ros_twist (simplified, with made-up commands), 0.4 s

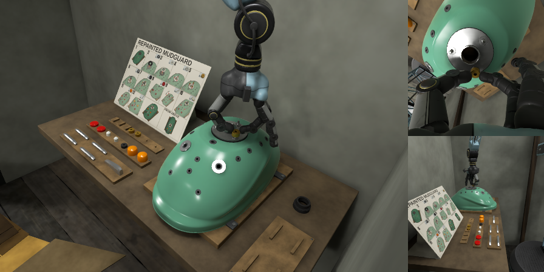R 689 -163 218, 0 0 -100, 64 -77 0, 13, tips 0 -21 158, 30 95 176, 0 16 160, -30 95 176. Base. Camera 148 -490 626, 64 52 -57, 66 -74 7

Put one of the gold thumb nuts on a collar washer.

twist: {linear: {x: 0.001, y: -0.001, z: -0.008}, angular: {x: 0.00, y: 0.00, z: 0.00}}
gripper: {position: 0.000}
thumb: {thumb_x: 0.000, thumb_y: 0.005, thumb_z: -0.003}
index: {index_x: 0.000, index_y: 0.000, index_z: 0.000}
middle: {middle_x: 0.000, middle_y: 0.000, middle_z: 0.000}
ring: {ring_x: 0.000, ring_y: 0.000, ring_z: 0.000}
cmd_vel: {linear: {x: 0.000, y: 0.000}, angular: {z: 0.000}}
